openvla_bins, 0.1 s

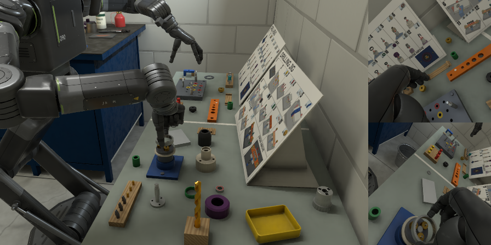R -55 38 855, 2 88 47, 13 -47 87, 30, tips 15 14 124, 15 74 125, 6 45 63, -10 43 55, -22 42 51. L 5 -258 1286, 1 89 46, -99 -5 12, 96, tips 15 12 123, 21 -106 124, 4 -106 125, -13 -107 122, -28 -104 102. Base. Camera 1334, -1 -89 -46

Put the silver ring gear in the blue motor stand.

128 129 129 129 128 128 39 128 128 128 128 128 128 128 128 128 128 128 128 128 128 128 128 128 128 128 128 128 255 128 128 128 128 128 128 128 128 128 128 128 128 128 128 128 128 128 128
